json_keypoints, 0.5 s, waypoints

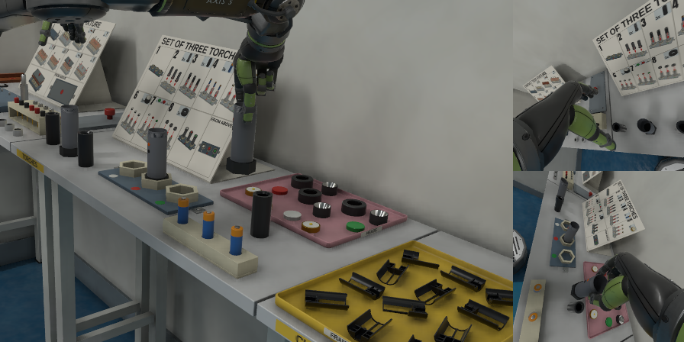R 293 -593 209, 0 0 -100, 78 63 0, 20, tips 15 22 124, 16 69 125, 7 44 63, -10 41 57, -22 41 51. L 465 -13 259, 0 0 -100, -100 0 0, 96, tips 15 12 123, 21 -106 124, 4 -106 125, -13 -107 122, -28 -104 102. Base. Camera -569 -1053 422, 85 43 -31, 47 -88 7
{"right": {"points": [293.6, -592.5, 328.7, 277.7, -605.3, 208.8, 308.7, -580.5, 208.7], "thumb": [15.0, 22.2, 124.1], "index": [15.8, 69.4, 125.2], "middle": [6.7, 44.3, 63.2], "ring": [-9.7, 41.5, 56.7], "little": [-21.7, 41.3, 51.3]}, "left": {"points": [465.3, -13.5, 379.4, 407.1, -13.3, 259.5, 523.1, -13.2, 259.3], "thumb": [15.0, 12.0, 123.1], "index": [21.1, -105.6, 124.2], "middle": [4.0, -106.2, 125.3], "ring": [-12.6, -106.9, 121.5], "little": [-28.1, -104.4, 102.2]}, "base": [0.0, 0.0, 0.000]}

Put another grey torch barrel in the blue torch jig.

{"right": {"points": [324.0, -489.2, 291.2, 320.1, -500.6, 171.2, 328.2, -477.0, 171.3], "thumb": [17.0, 38.2, 120.1], "index": [17.0, 53.0, 120.5], "middle": [6.7, 44.8, 62.7], "ring": [-10.7, 42.6, 55.6], "little": [-21.4, 41.3, 51.1]}, "left": {"points": [465.7, -13.4, 379.1, 407.6, -13.3, 259.2, 523.6, -13.3, 259.1]}}
